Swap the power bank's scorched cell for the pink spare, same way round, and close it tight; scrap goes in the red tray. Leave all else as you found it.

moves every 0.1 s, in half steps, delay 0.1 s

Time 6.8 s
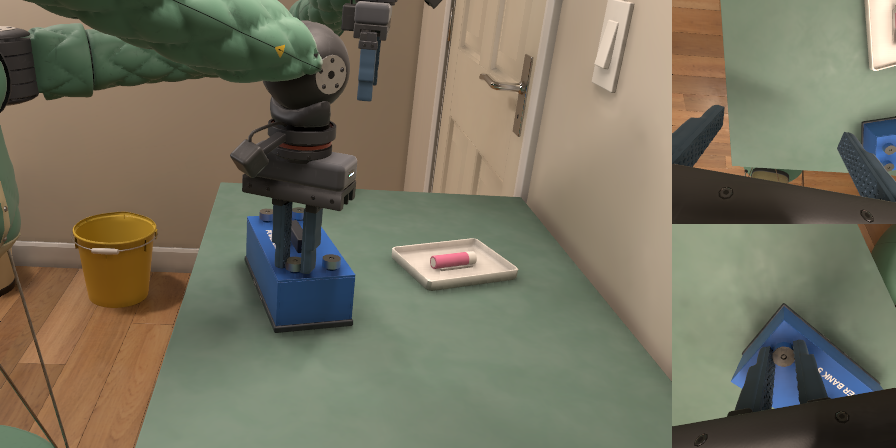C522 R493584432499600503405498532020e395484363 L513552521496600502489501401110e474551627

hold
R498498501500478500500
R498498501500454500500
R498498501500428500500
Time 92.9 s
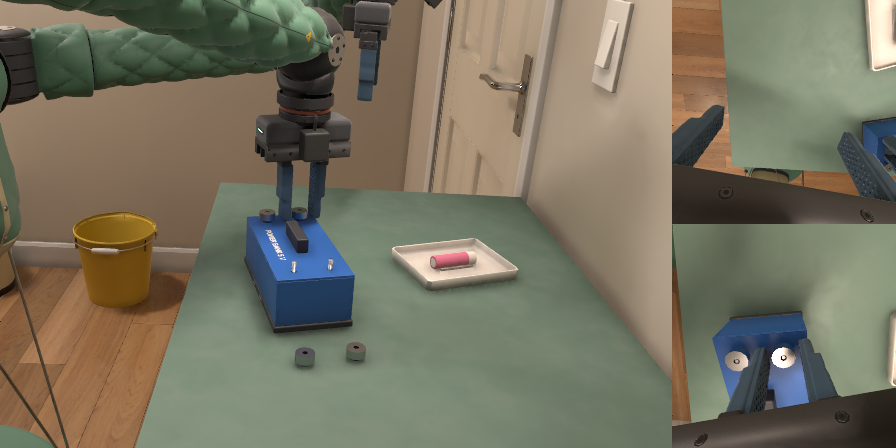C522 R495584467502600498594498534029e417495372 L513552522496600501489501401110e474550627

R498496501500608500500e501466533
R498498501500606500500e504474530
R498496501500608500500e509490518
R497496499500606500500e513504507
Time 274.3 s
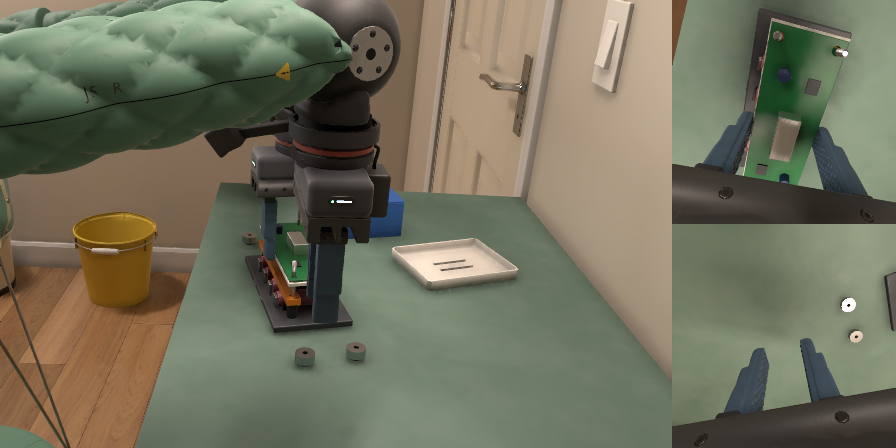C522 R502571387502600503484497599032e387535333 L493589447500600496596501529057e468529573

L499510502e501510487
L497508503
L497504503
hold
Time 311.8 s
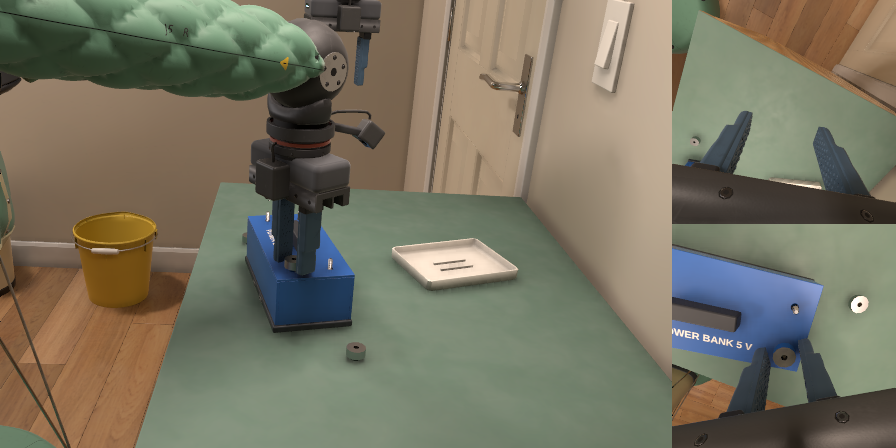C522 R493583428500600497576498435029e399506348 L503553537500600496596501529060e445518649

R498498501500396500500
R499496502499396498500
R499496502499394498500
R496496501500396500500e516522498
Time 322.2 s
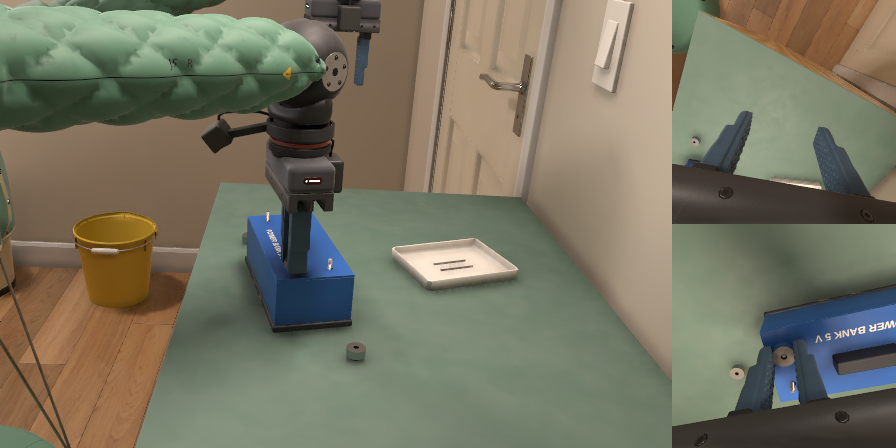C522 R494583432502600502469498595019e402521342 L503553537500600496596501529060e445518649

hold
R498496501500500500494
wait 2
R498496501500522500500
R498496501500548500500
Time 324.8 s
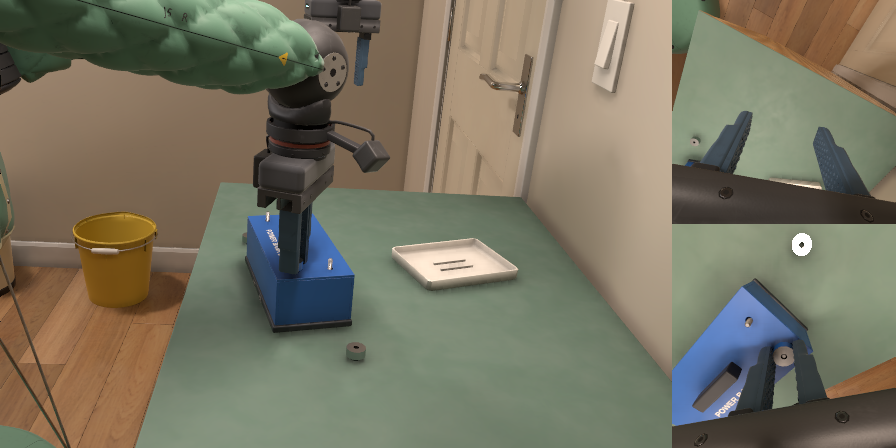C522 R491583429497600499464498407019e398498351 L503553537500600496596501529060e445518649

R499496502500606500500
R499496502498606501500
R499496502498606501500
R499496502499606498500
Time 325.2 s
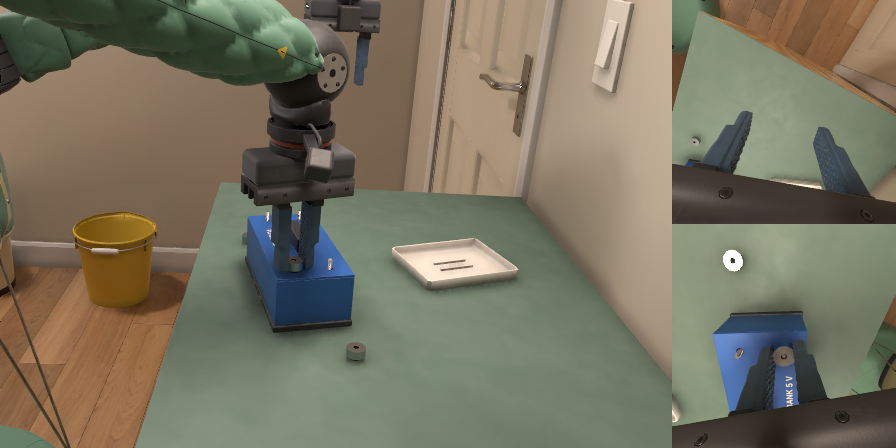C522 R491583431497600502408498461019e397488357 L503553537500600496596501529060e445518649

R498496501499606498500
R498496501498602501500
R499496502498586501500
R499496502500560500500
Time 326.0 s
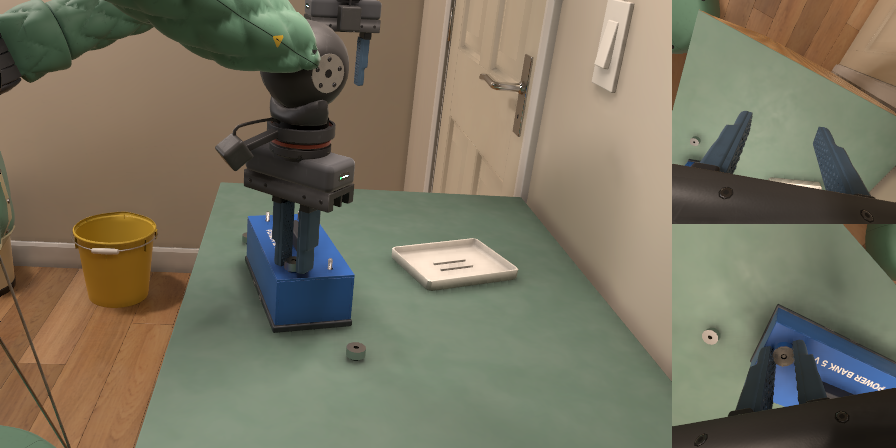C522 R493583432500600503416498555019e395471371 L503553537500600496596501529060e445518649

R499496502500498500515
R499496502500498500510
hold
R496496501
hold
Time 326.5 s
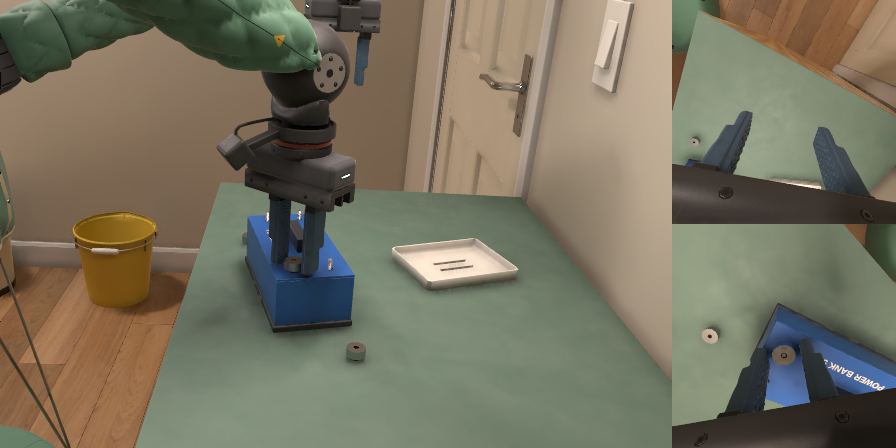C522 R493583432499600503416498554029e396472371 L503553537500600496596501529060e445518649

hold
hold
hold
R499496502500488500500
R498496501500468500500
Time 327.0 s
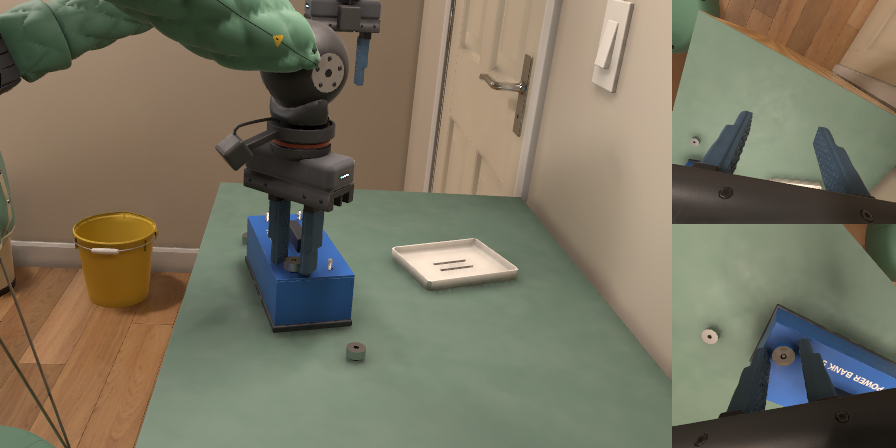C522 R493583432499600503416498554029e395472371 L503553537500600496596501529060e445518649

R498496501500440500500
R498496501500414500500
R498496501500398500500
R498498501500394500500
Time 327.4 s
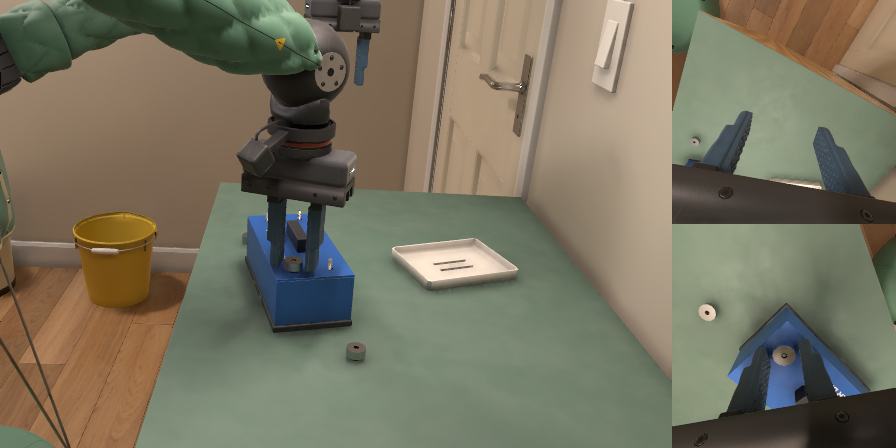C522 R492583432498600503401498515029e396479364 L503553537500600496596501529060e445518649

R497498503500396500500
R497498503500396500500
R497496503500392500500
R498496501500392500500
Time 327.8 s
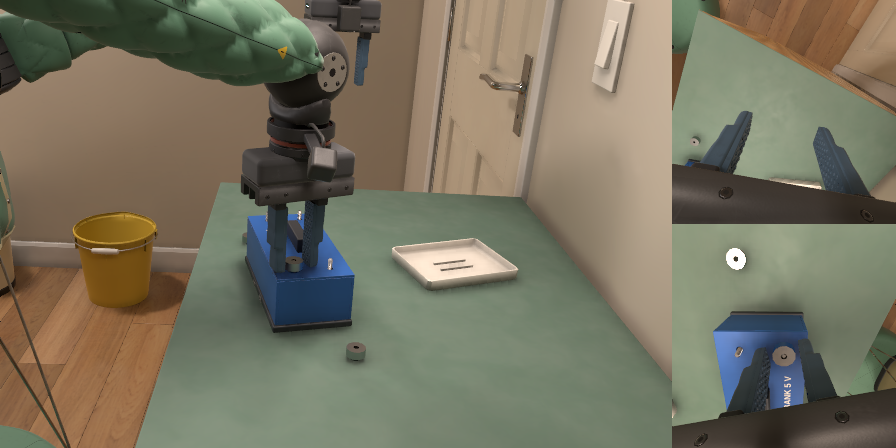C522 R491583431497600501420498441029e397490356 L503553537500600496596501529060e445518649

R498498501500394500500
R498498501500394500500
R499496502500394500500
R499496502500392500500e517538487
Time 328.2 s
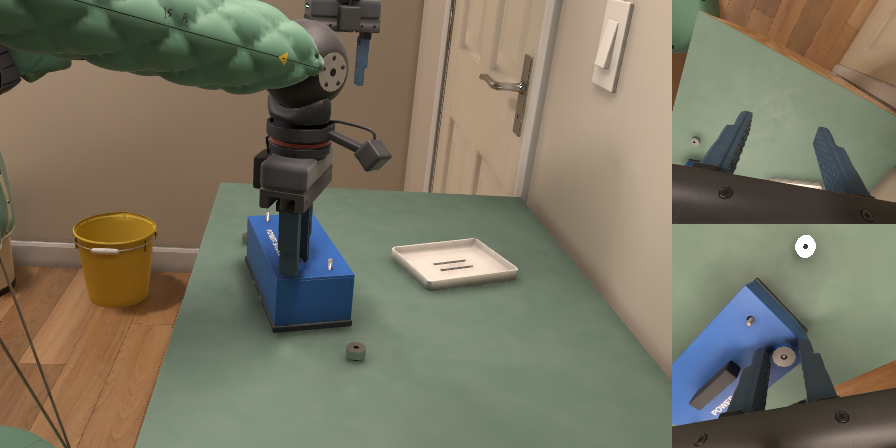C522 R491583429497600498487498401029e398499351 L503553537500600496596501529060e445518649

R497496503500394500500e518536489
R498496501500394500500e516530491
R498496501500392500500e517526493
R497498503500392500500e517524495
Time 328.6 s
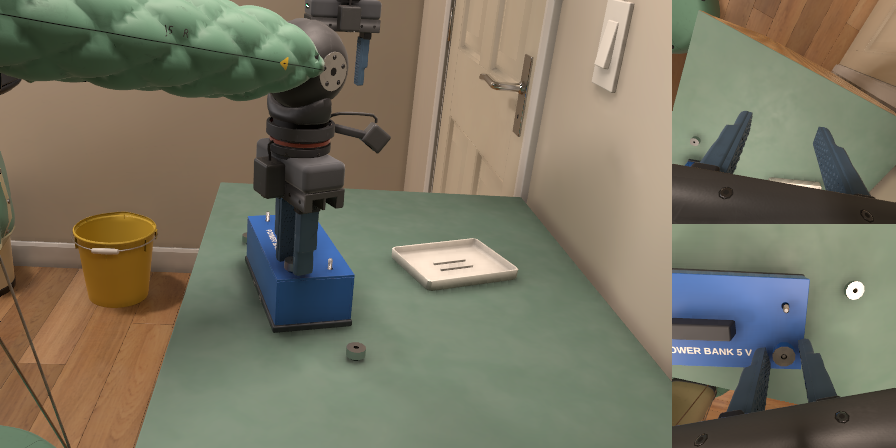C522 R493583428499600497562498422029e399507347 L503553537500600496596501529060e445518649

R499498502500396500500e516522498
R499496502500394500500e516520498
R498496501500392500500e514520498
R496496501499394498500e514516498
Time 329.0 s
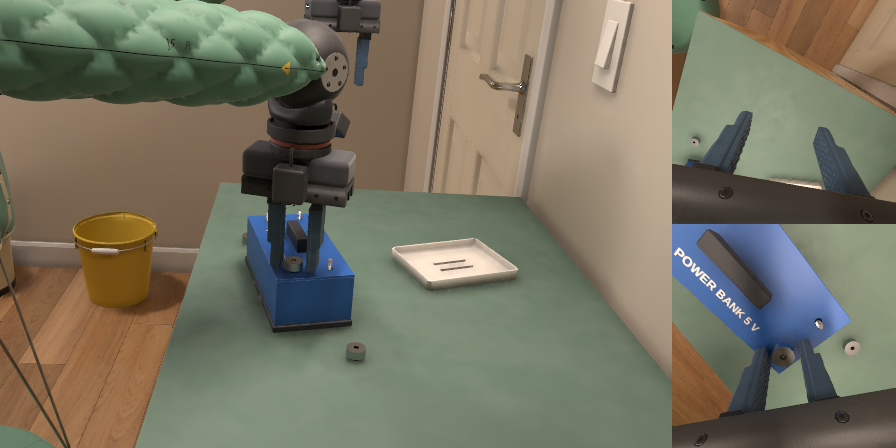C522 R494583428501600498600499491029e400513345 L503553537500600496596501529060e445518649

R497498503500392500500e514518498
R499496502500392500500e516516500
R499498502500392500500e515516500
R498496501500392500500e513514501
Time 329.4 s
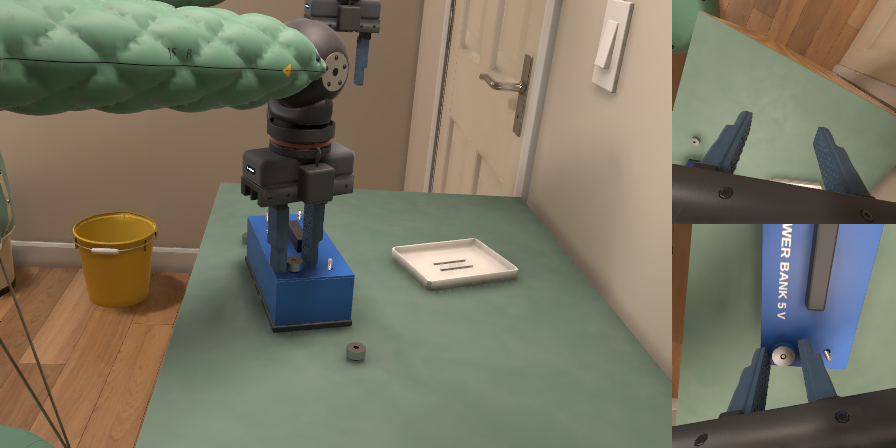C522 R495583429503600500576498565029e401517344 L503553537500600496596501529060e445518649

R496496501500394500500e513514501
R498496501500394500500e513514501
R499496502500406500500
R497498503500426500500
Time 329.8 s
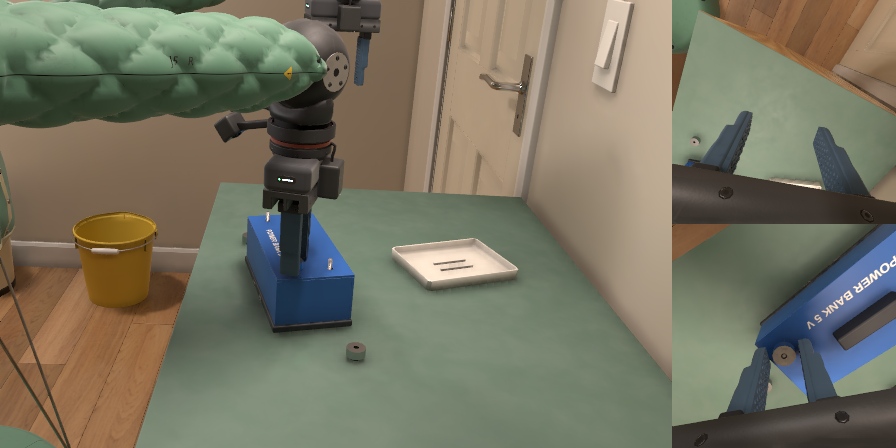C522 R495583431502600502498498600029e402521343 L503553537500600496596501529060e445518649

R497498503500452500500
hold
R498496501
hold
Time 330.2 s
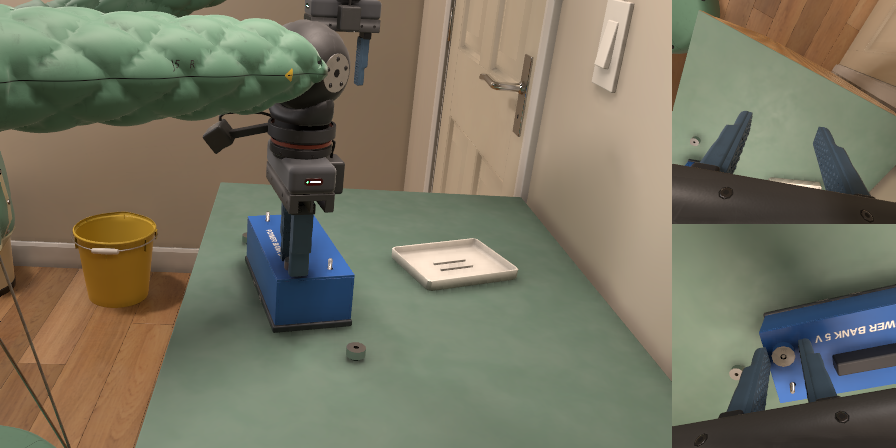C522 R494583432501600502469498595029e402521342 L503553537500600496596501529060e445518649

hold
R499496502500500500497
hold
R496496501499500498497
R496496501
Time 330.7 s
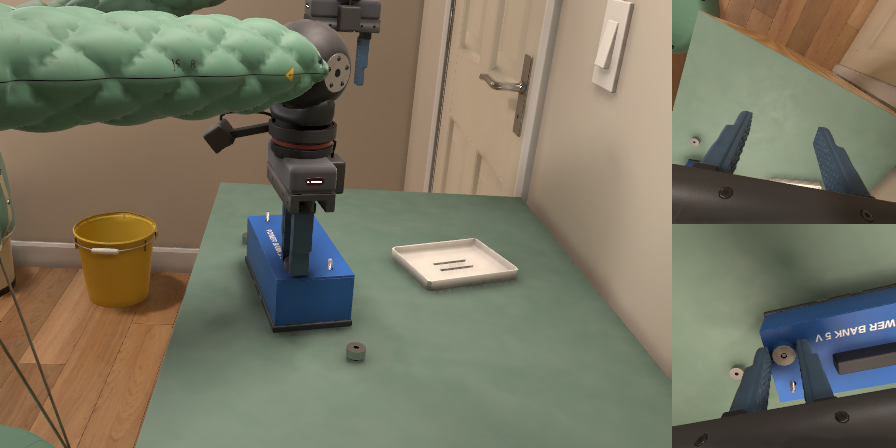C522 R495583432501600502470498595026e402521343 L503553537500600496596501529060e445518649

R498496501500500500497
hold
R499496502500500500497
hold
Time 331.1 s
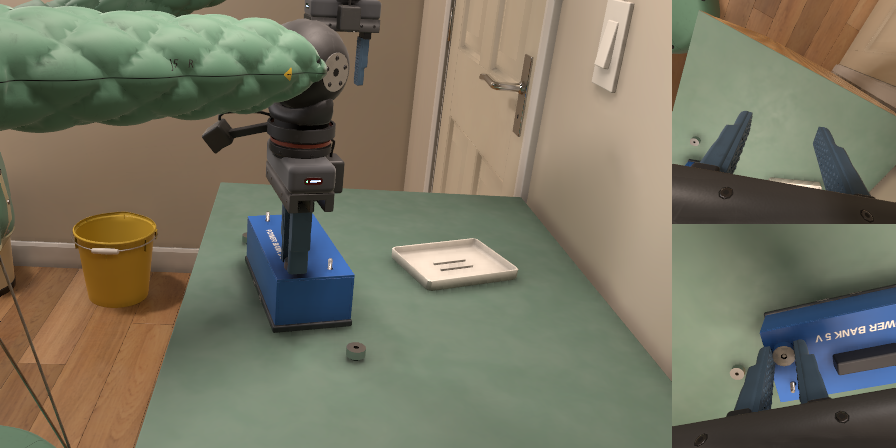C522 R494583432501600502469498595020e402521342 L503553537500600496596501529060e445518649

hold
hold
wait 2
R498498501500520500500
R498498501500546500500
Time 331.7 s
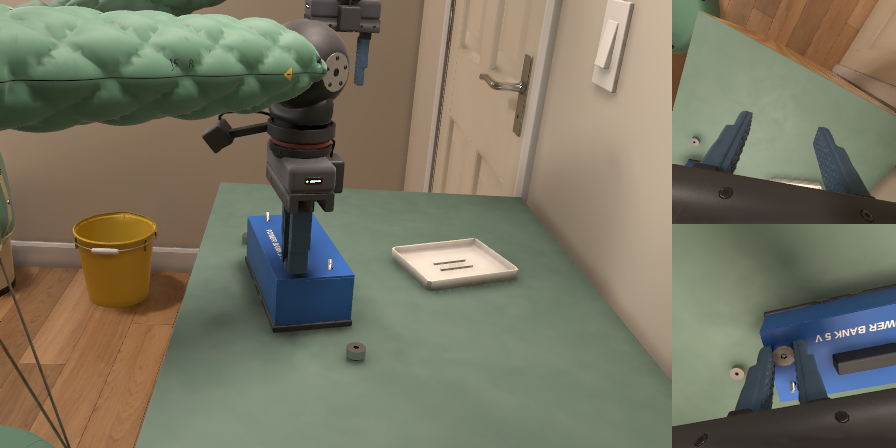C522 R494583432501600503471498596019e402521342 L503553537500600496596501529060e445518649

R498496501500572500500e510494506
R498496501500592500500e510492506
R499496502499598498500e508484508
R499496502499602498500e507482511
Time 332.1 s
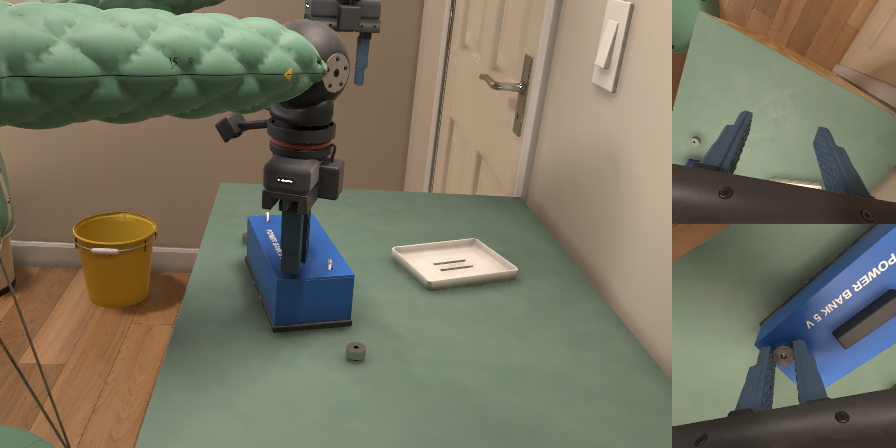C522 R495583430503600501537498593019e401519343 L503553537500600496596501529060e445517649

R499496502500602500500e508482512
R498496501501602502500e509480512
R499496502500602500500e509480512
R499496502498600501500e509480512
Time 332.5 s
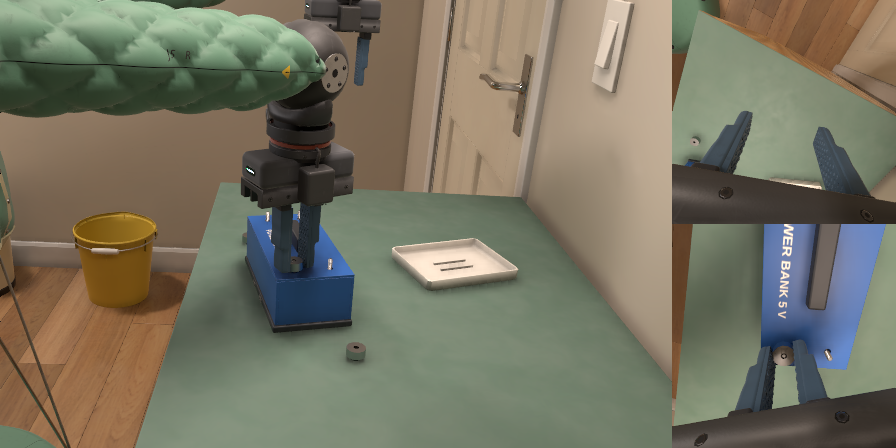C522 R495583429502600499587498550019e401516343 L503553537500600496596501529060e445518649

R499496502500602500500
R499496502500600500500
R499496502500582500500
R499496502500558500500
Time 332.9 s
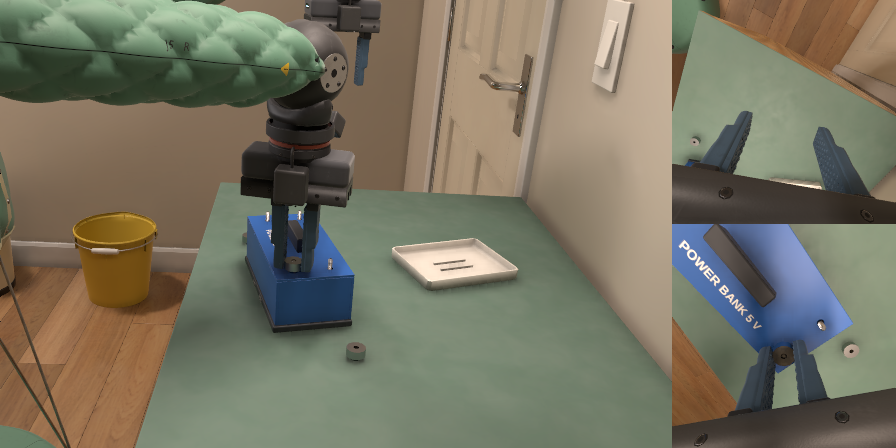C522 R494583428501600498598499478019e400512345 L503553537500600496596501529060e445518649

R499496502499530498500
hold
R499496502500502500500
hold
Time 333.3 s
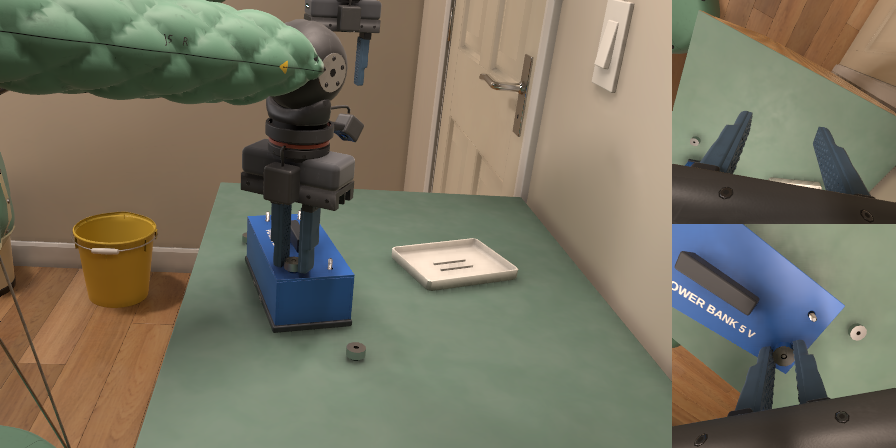C522 R493583428501600497591498459019e400510346 L503553537500600496596501529060e445518649

hold
R499496502499542498500e512494507
R499496502499580498500e509486512
R498496501500562500500
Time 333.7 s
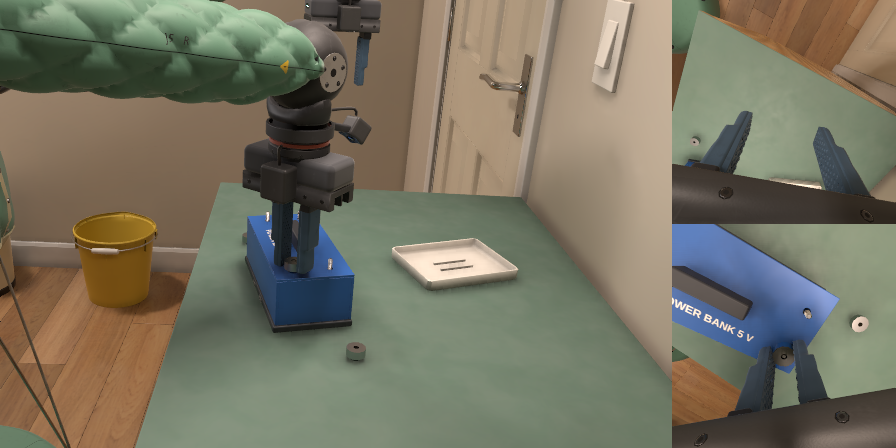C522 R493583428500600497581498441019e400509346 L503553537500600496596501529060e445517649

hold
R499496502500504500500
hold
hold
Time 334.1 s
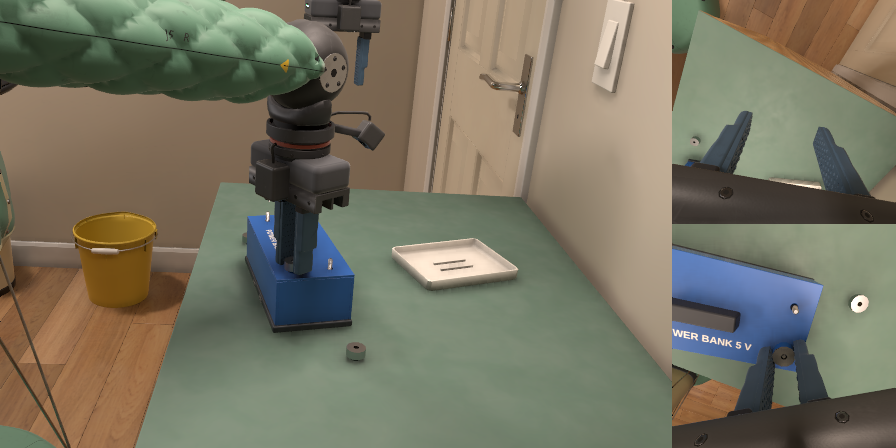C522 R493583428499600497568498427020e399508347 L503553537500600496596501529060e445518649

R498496501500544500500
R498496501500582500500
R498496501499560498508
R498496501499524498500
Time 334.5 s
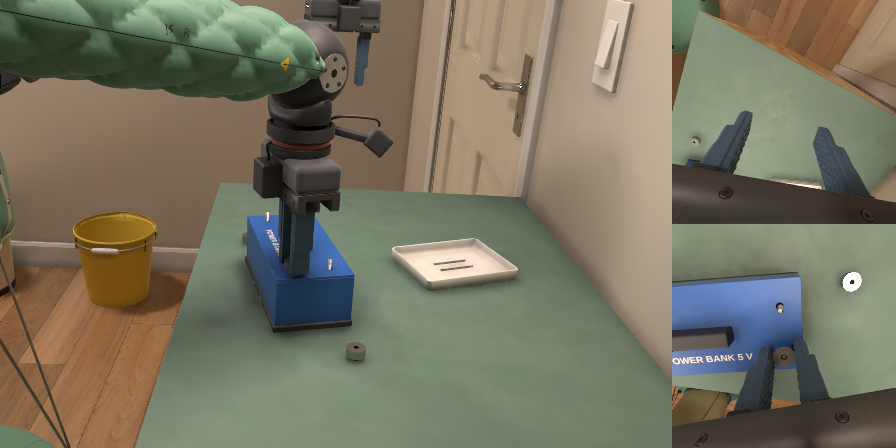C522 R492583428498600497538498408020e399505348 L503553537500600496596501529060e445518649

hold
R498496501500500500508
hold
hold
R498496501498542501500e513488511
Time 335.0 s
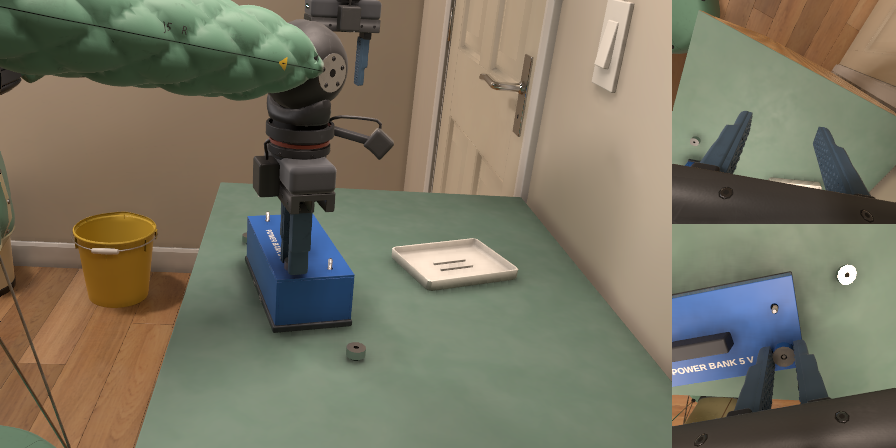C522 R492583428499600498534498406020e398504348 L503553537500600496596501529060e445518649

R498496501498580501500e513478517
R498496501500562500500e512480515
R498496501e511492509
R498496501499504498500
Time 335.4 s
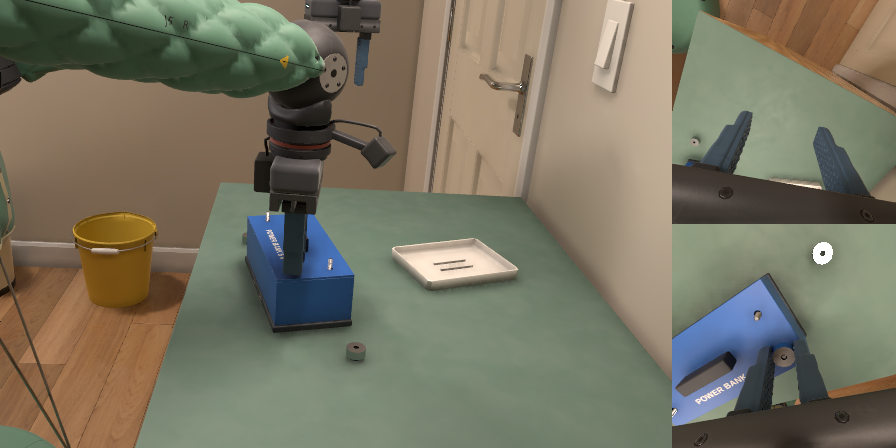C522 R491583428497600499496498400020e398502349 L503553537500600496596501529060e445518649

hold
hold
R498496501500544500500
R499496502500582500500
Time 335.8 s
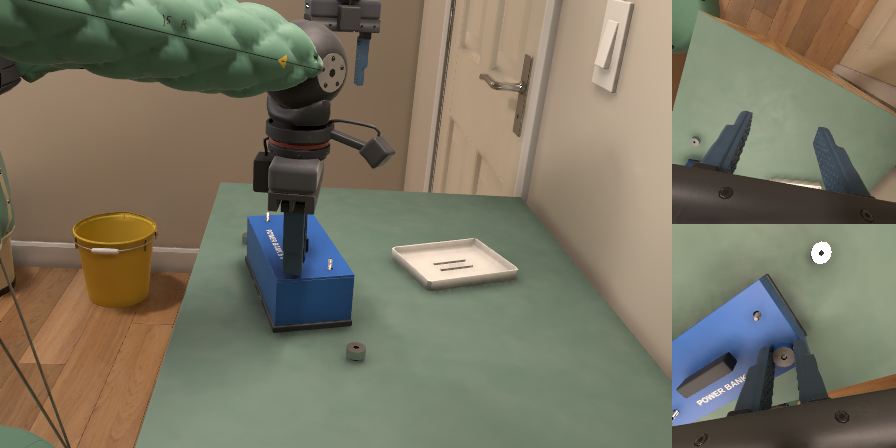C522 R491583429498600499492498400020e398501350 L503553537500600496596501529060e445518649

R499494502498564501500
R499494502
hold
hold
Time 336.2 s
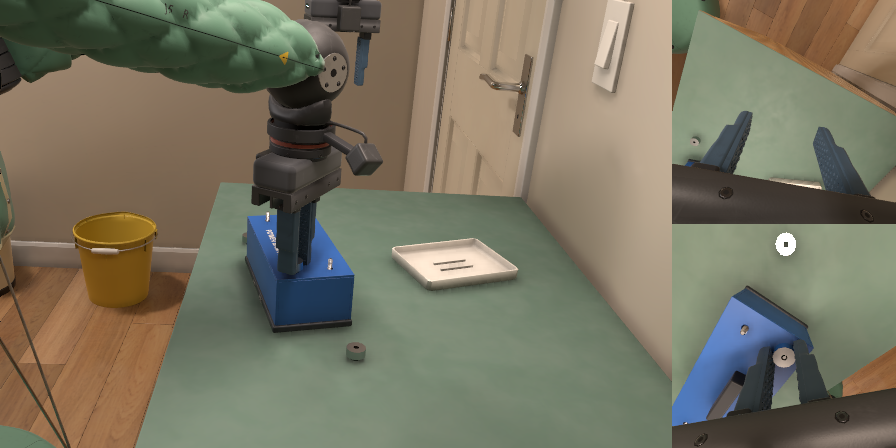C522 R491583429497600499457498410020e398496352 L503553537500600496596501529060e445518649

R499496502500544500500
R499496502500582500500e510474522
R497496503500562500500e511482518
R497496503499524498500
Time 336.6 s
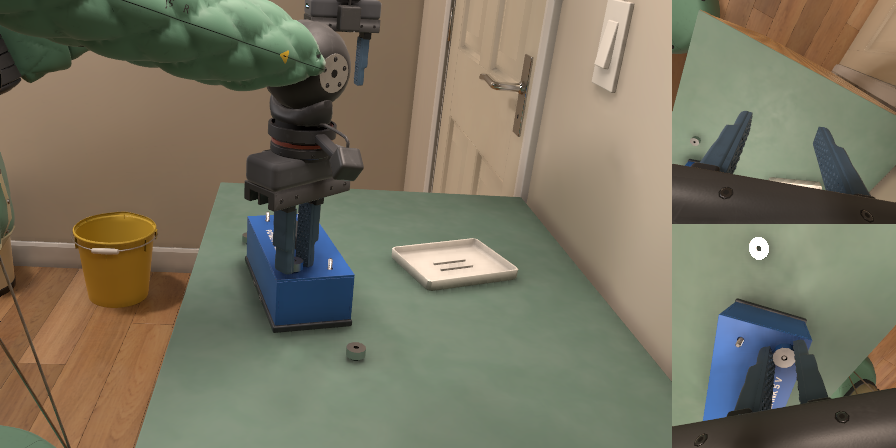C522 R491583430496600500428498431020e398493354 L503553537500600496596501529060e445518649

hold
hold
R499496502500498500504
hold
hold
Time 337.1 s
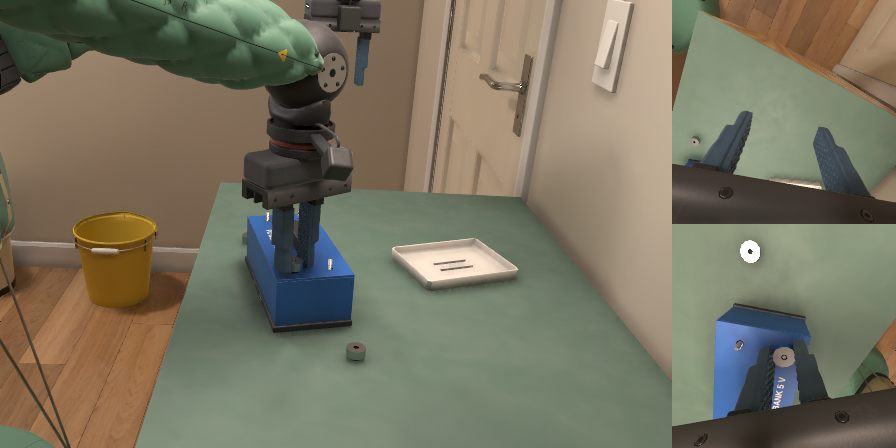C522 R491583430497600500425498434020e397492355 L503553537500600496596501529060e445518649

hold
hold
hold
hold
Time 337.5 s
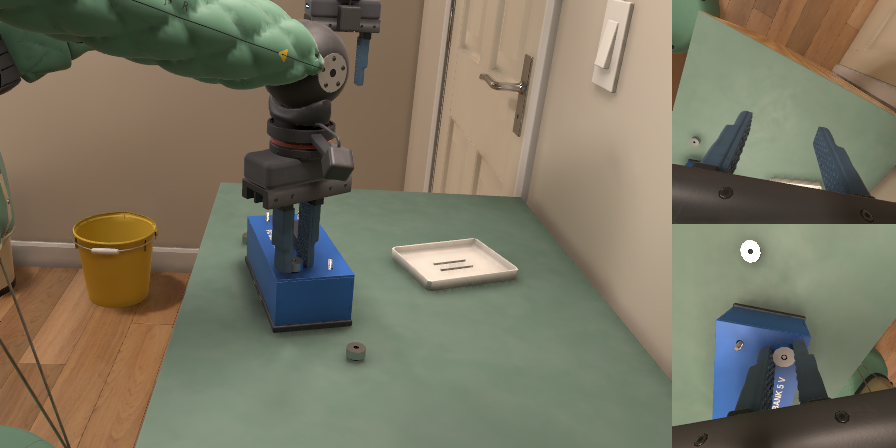C522 R491583430497600500425498434019e397492355 L503553537500600496596501529060e445518649

hold
R499494502502508499500
R499494502502514499500
R499494502500510500500
hold
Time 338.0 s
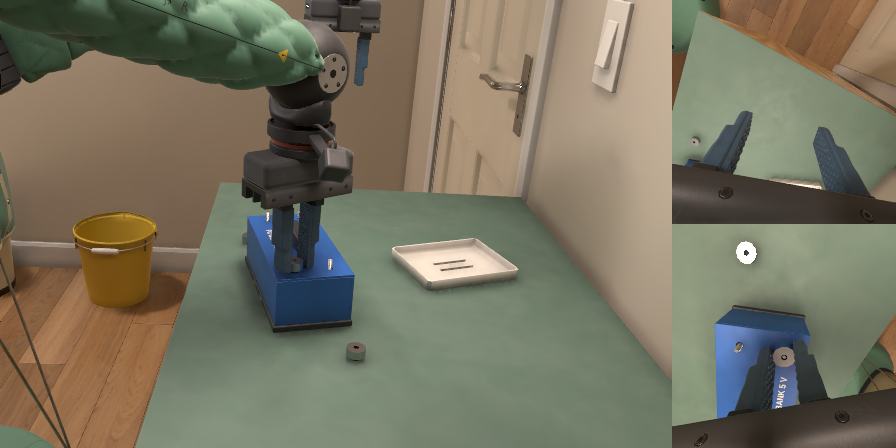C522 R491583430497600501421498438019e397492355 L503553537500600496596501529060e445518649

hold
R499494502500508500500
R499494502500516500500
hold
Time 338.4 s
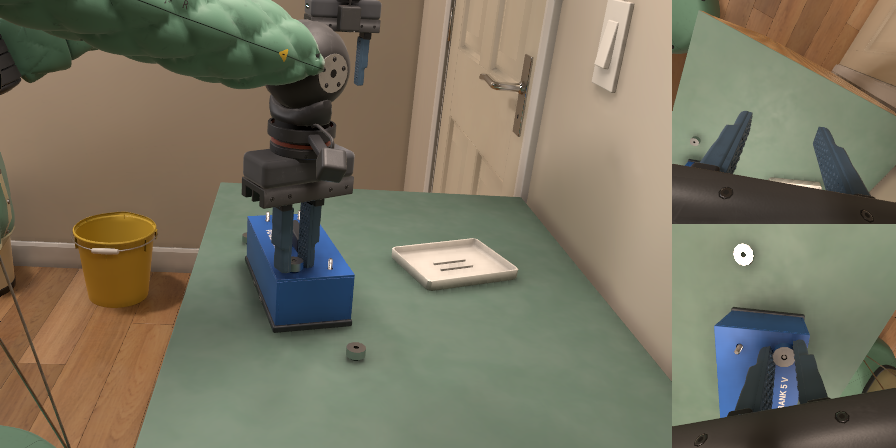C522 R491583430496600501419498442019e397491355 L503553537500600496596501529060e445518649

R499494502499504498500
hold
hold
R499494502500508500500
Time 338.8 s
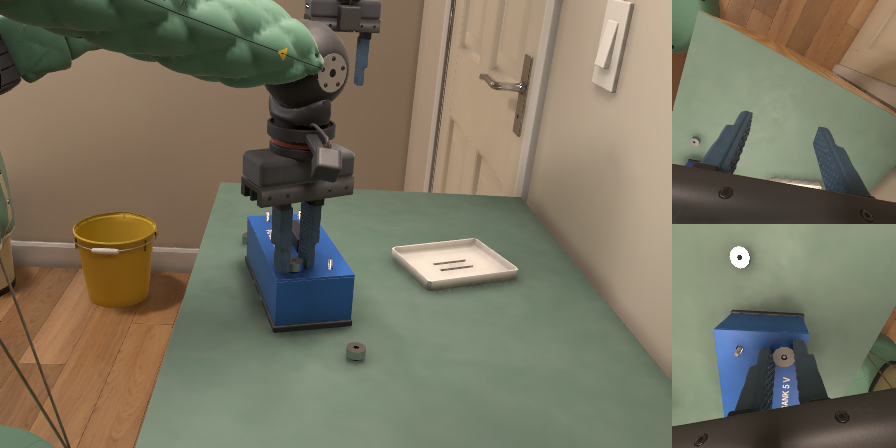C522 R491583430497600501417498445019e397491356 L503553537500600496596501529060e445518649

R499494502500514500500
R499494502500510500500
hold
hold
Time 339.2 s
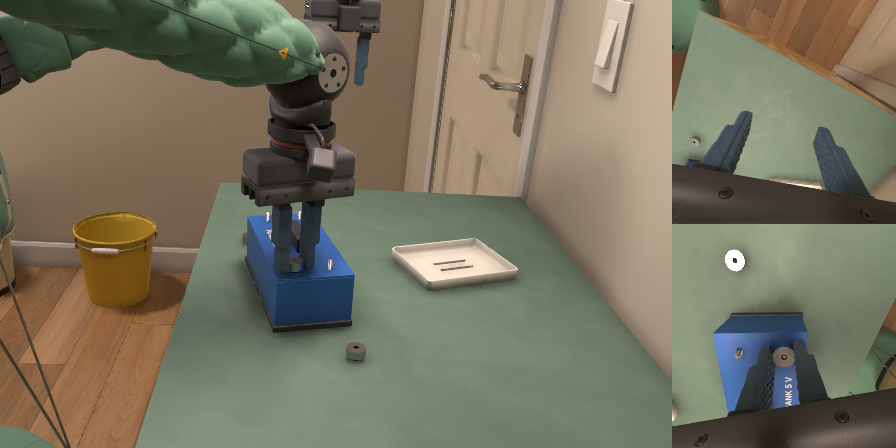C522 R491583431497600501413497450019e397490357 L503553537500600496596501529060e445518649

R499494502499512498500
R499494502499522498500
R499494502500516500500
hold
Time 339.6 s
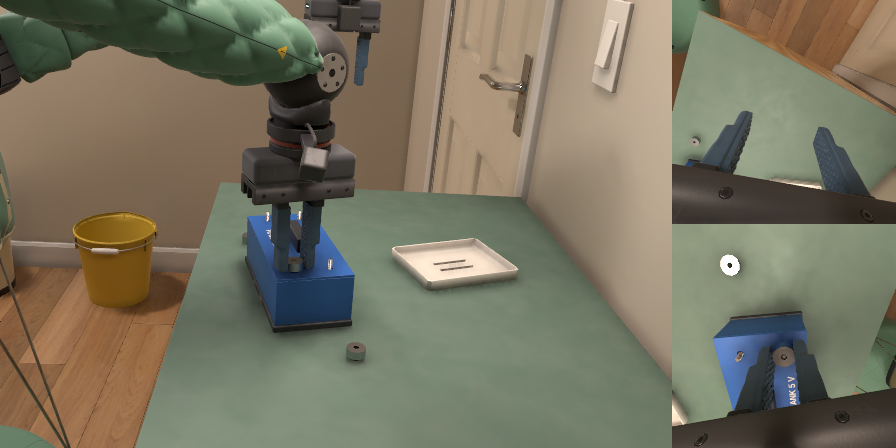C522 R491583431497600501409498459020e397488357 L503553537500600496596501529060e445518649

hold
R499494502501512498500
R499494502501520498500
R499494502500516500500
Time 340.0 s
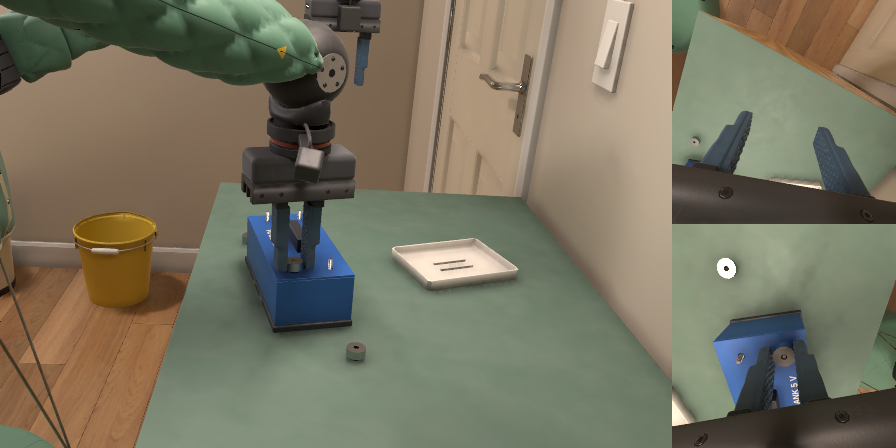C522 R491583431498600502406498465020e397488358 L503553537500600496596501529060e445518649

hold
hold
hold
R498496501500512500500
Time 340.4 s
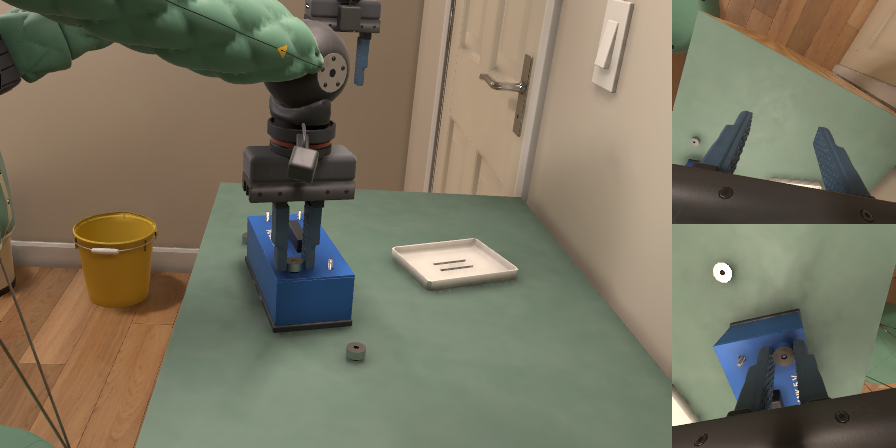C522 R491583431497600501405498469020e397487358 L503553537500600496596501529060e445518649

R499496502500520500500
R499496502500514500500
R499496502499506498500
hold
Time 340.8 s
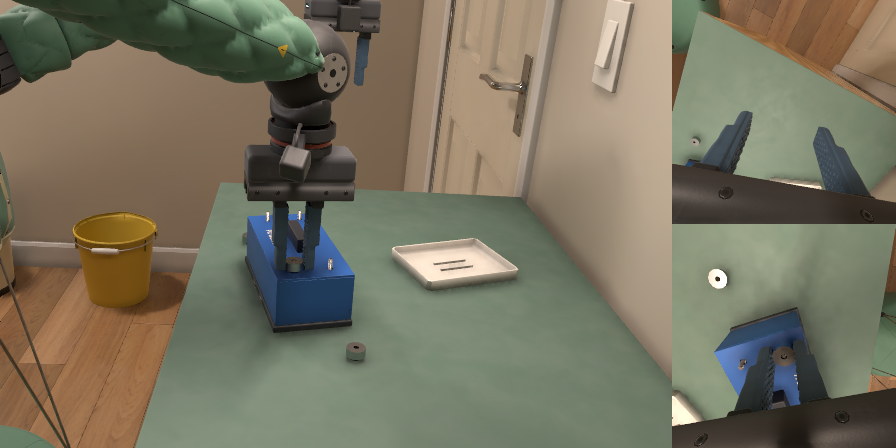C522 R491583431497600502402497479020e397486359 L503553537500600496596501529060e445518649

hold
R498496501500510500500
R498496501500520500500
R498496501500516500500
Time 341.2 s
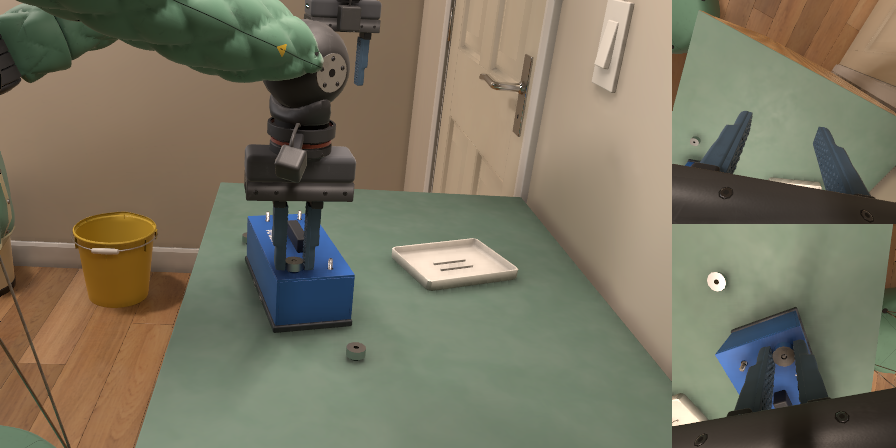C522 R491583431497600502401498484020e396485360 L503553537500600496596501529060e445518649

hold
hold
R499496502500510500500
R499496502500520500500
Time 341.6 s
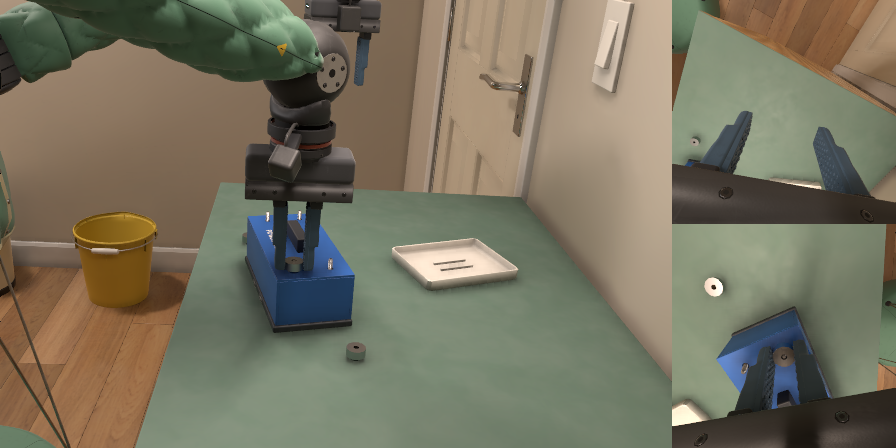C522 R491583431497600502401498490020e396484360 L503553537500600496596501529060e445518649

R499496502499516498500
hold
hold
R499496502500500500490
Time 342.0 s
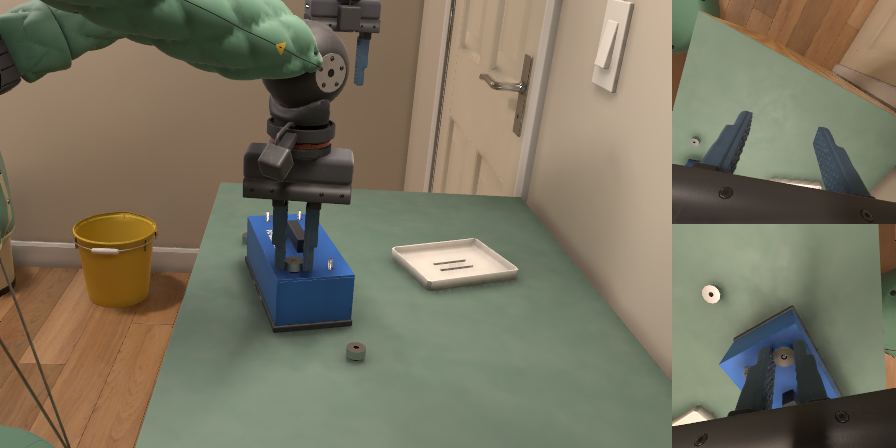C522 R492583431498600502400498499019e396482362 L503553537500600496596501529060e445518649

hold
hold
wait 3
R499496502500510500500
R499496502500520500500
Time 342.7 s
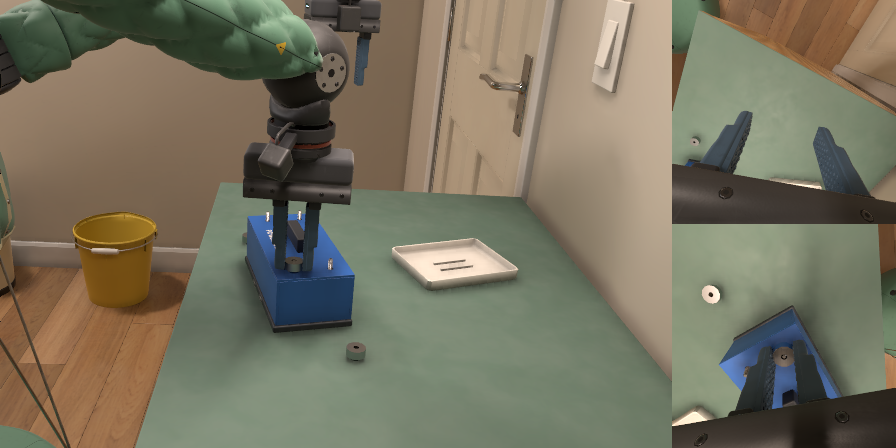C522 R492583432498600502400498499019e396482362 L503553537500600496596501529060e445518649

R499496502500514500500
hold
R498496501
hold
